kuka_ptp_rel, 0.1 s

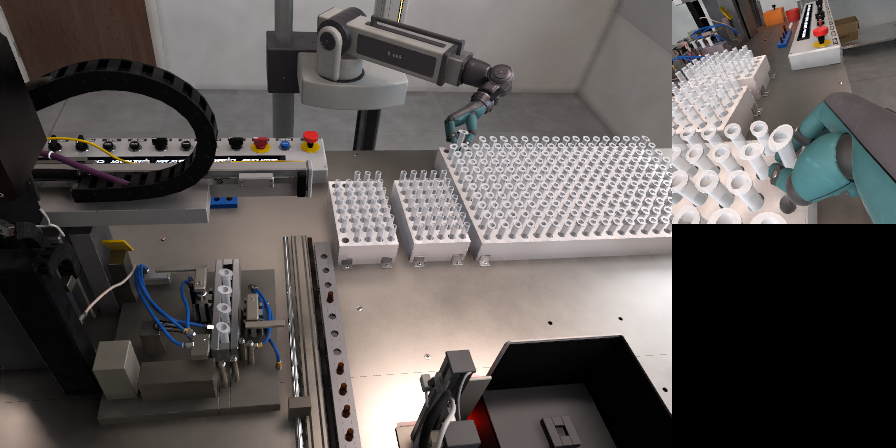R joints -50 92 25 122 101 -18, 517 260 76, 78 -9 -62, -16 -99 -4, 0, tips 15 42 121, 16 60 122, 7 33 72, -8 29 67, -18 31 58. Torso joints 580. Camera 1540 -258 822, -70 14 -70, 12 99 8

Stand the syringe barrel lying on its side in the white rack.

GRIP(5.1)
SET_thumb({thumb_x 0.0, thumb_y -6.5, thumb_z 0.5})
SET_index({index_x -0.5, index_y 5.5, index_z 0.6})
SET_middle({middle_x 0.0, middle_y 0.5, middle_z 4.4})
SET_ring({ring_x -0.2, ring_y 0.7, ring_z 3.7})
SET_little({little_x -0.1, little_y 0.5, little_z 2.3})
